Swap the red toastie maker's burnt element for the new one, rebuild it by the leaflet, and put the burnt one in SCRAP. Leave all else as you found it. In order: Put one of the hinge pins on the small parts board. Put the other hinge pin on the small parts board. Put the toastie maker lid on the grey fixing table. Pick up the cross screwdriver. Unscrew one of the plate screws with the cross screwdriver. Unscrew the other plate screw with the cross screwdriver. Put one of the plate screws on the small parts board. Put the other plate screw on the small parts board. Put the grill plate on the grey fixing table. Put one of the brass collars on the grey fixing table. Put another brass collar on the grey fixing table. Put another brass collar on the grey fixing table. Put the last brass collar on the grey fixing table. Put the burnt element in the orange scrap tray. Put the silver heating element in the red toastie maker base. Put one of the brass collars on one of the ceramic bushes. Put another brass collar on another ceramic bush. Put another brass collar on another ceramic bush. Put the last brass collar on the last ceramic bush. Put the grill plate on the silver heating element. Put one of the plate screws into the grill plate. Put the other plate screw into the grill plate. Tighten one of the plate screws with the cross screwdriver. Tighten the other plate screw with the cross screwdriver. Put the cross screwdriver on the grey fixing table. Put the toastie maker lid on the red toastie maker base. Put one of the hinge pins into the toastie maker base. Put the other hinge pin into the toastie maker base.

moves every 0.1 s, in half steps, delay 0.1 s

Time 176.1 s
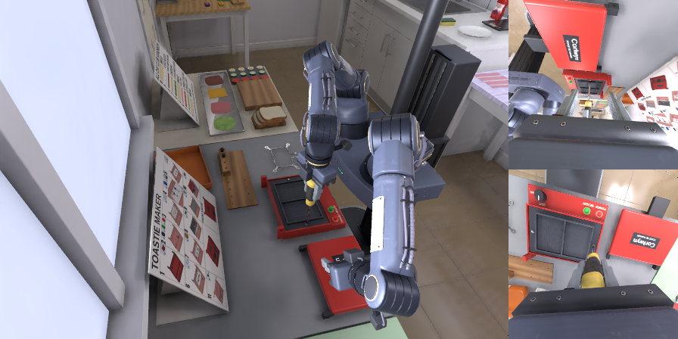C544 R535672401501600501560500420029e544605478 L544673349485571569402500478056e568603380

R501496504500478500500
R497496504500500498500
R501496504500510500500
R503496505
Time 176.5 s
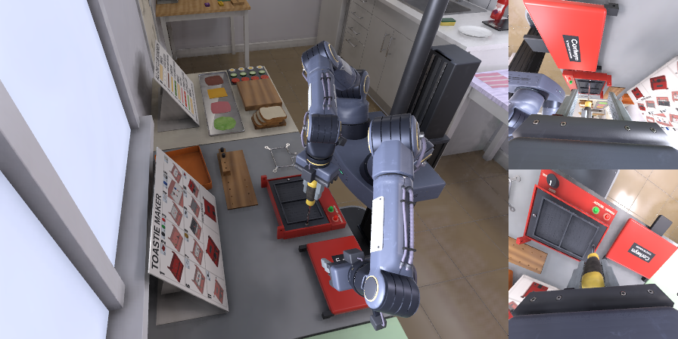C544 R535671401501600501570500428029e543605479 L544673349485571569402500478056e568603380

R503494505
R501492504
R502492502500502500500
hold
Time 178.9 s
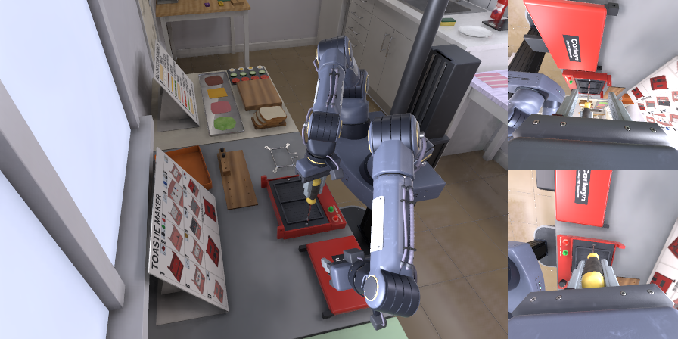C544 R536670401500600499404500473029e554599477 L544673349485571569402500478056e568603380

R502498502500598500500
R502496500500598500500
R500498502500596500500
R499498506498596500500
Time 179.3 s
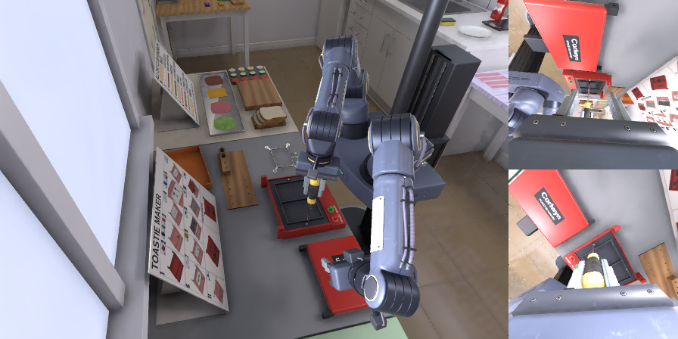C544 R536670401500600499408500540029e558598476 L544673349485571569402500478056e568603380

R501498506498596500500
R502496502500596500500
R502498500500596500500
R502500500500596500500
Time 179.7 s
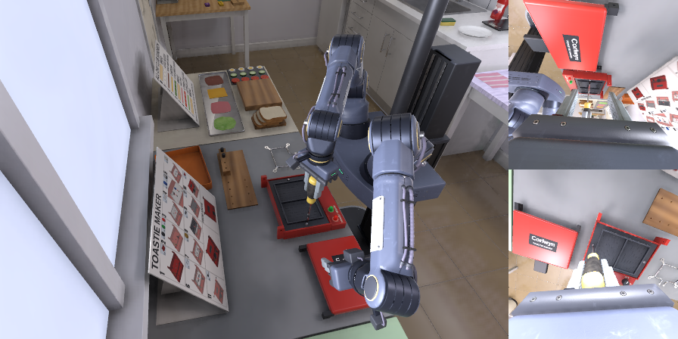C544 R536670401499600499455501589029e562597474 L544673349485571569402500478056e568603380

R502500502500594500500
R502498502500596500500
R501498506498596500500
R501498504498594500500
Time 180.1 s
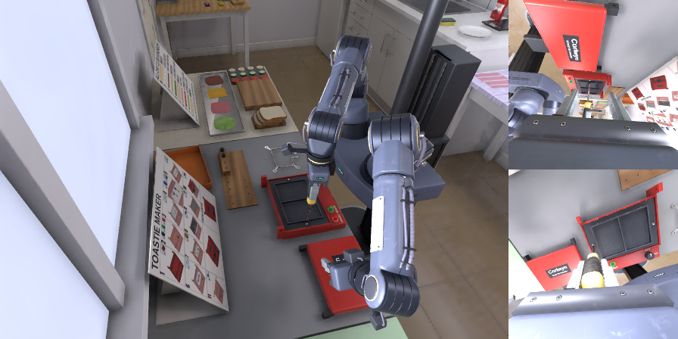C544 R535670401499600500520501598029e566597473 L544673349485571569402500478056e568603380

R502498502500598500500
R502498502500598500500
R502498502500576500500
R499496504498538500500
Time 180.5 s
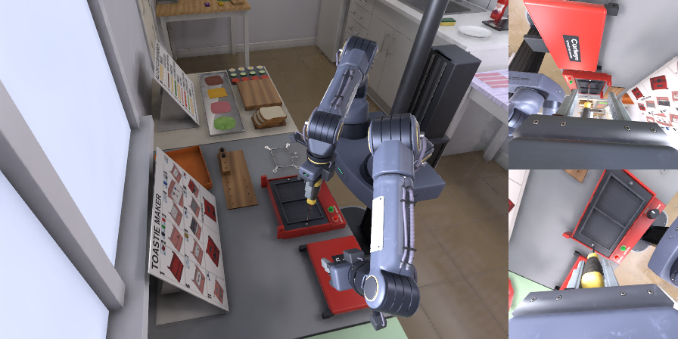C544 R535670401499600500575501566029e569598471 L544673349485571569402500478056e568603380

R501498504
R504498503500502502500
hold
hold
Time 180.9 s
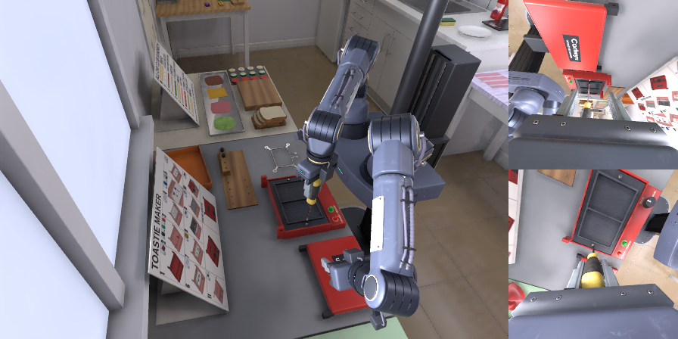C544 R536670401498600500578501562029e570598471 L544673349485571569402500478056e568603380

hold
hold
hold
R500498502
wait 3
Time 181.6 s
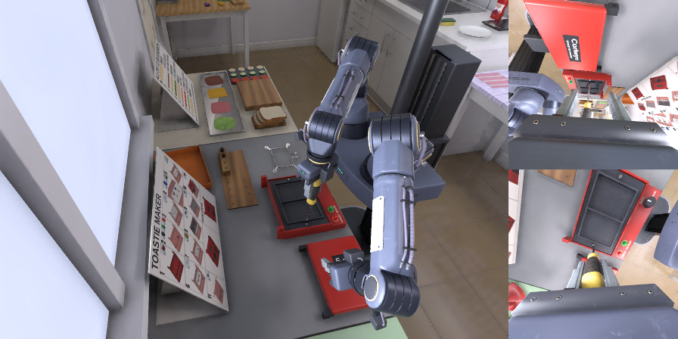C544 R535670401498600500578501562029e570598471 L544673349485571569402500478056e568603380

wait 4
R502500502
R502502502
R502504502
R502504502
R502504502
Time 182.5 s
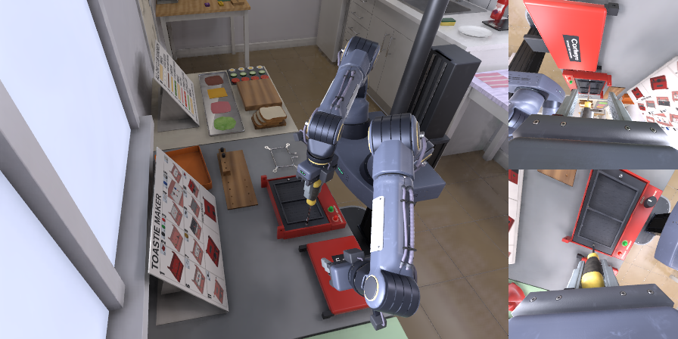C544 R535671400498600500578501562029e570598470 L544673349485571569402500478056e568603380

R502504502
R502504502
hold
hold
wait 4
